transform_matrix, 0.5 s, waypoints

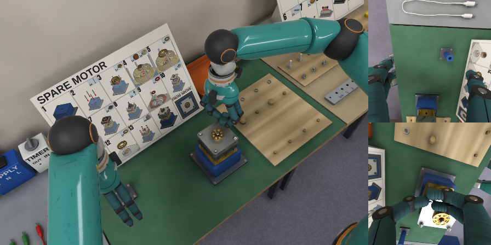R 547 -94 126, -5 9 -99, -100 -9 5, 0, tips 0 -9 129, 12 4 128, -12 10 132. L 596 225 172, 0 0 -100, 97 -25 0, 126, tips 0 76 146, 12 -74 147, -12 -74 147. Base. Camera 277 262 778, 44 -36 -82, -75 -65 -11
right matrix: 0.083 -0.995 -0.053 0.547 -0.992 -0.087 0.088 -0.094 -0.093 0.045 -0.995 0.126; gripper: 0.000; thumb: 0.000 -0.009 0.129; index: 0.012 0.004 0.128; middle: -0.012 0.010 0.132
left matrix: 0.252 0.968 -0.005 0.596 0.968 -0.252 0.000 0.225 -0.001 -0.005 -1.000 0.172; gripper: 0.126; thumb: 0.000 0.076 0.146; index: 0.012 -0.074 0.147; middle: -0.012 -0.074 0.147
base: 0.000 0.000 0.000

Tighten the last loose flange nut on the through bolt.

right matrix: 0.184 -0.982 -0.053 0.548 -0.979 -0.188 0.085 -0.094 -0.093 0.036 -0.995 0.126; gripper: 0.003; thumb: 0.000 -0.012 0.129; index: 0.012 0.007 0.128; middle: -0.012 0.012 0.132
left matrix: 0.252 0.968 -0.005 0.596 0.968 -0.252 0.001 0.225 -0.001 -0.005 -1.000 0.172
base: 0.000 0.001 0.000
